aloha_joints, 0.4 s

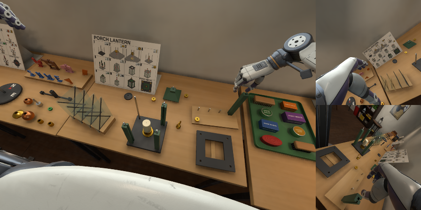R joints 84 41 -91 59 126 -82 -91, 605 -249 989, 0 0 -100, -26 97 0, 23, tips 15 21 124, 15 73 126, 7 44 74, -10 40 66, -22 39 60. L joints -3 79 58 114 89 -109 15, 358 485 1269, 0 0 -100, -100 0 0, 96, tips 15 12 123, 21 -106 124, 4 -106 125, -13 -107 122, -28 -104 102. Torso joints 753. Base. Head 14 55. Camera 120 17 1454, 56 14 -82, 24 -97 0
[-0.059, 1.373, 1.008, 1.995, 1.552, -1.898, 0.269, 1.00, 0.015, 0.012, 0.123, 0.021, -0.106, 0.124, 0.004, -0.106, 0.125, -0.013, -0.107, 0.122, -0.028, -0.104, 0.102, 1.458, 0.707, -1.586, 1.035, 2.194, -1.434, -1.588, 0.24, 0.015, 0.021, 0.124, 0.015, 0.073, 0.126, 0.007, 0.044, 0.074, -0.010, 0.040, 0.066, -0.022, 0.039, 0.060, 0.753, 0.000, 0.000, 0.000, 0.240, 0.961]

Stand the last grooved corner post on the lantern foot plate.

[-0.059, 1.373, 1.008, 1.994, 1.551, -1.898, 0.268, 1.00, 0.015, 0.012, 0.123, 0.021, -0.106, 0.124, 0.004, -0.106, 0.125, -0.013, -0.107, 0.122, -0.028, -0.104, 0.102, 1.434, 0.731, -1.564, 0.948, 2.184, -1.407, -1.560, 0.24, 0.015, 0.021, 0.124, 0.015, 0.073, 0.125, 0.007, 0.043, 0.073, -0.010, 0.040, 0.066, -0.021, 0.039, 0.059, 0.753, 0.000, 0.000, 0.000, 0.240, 0.961]
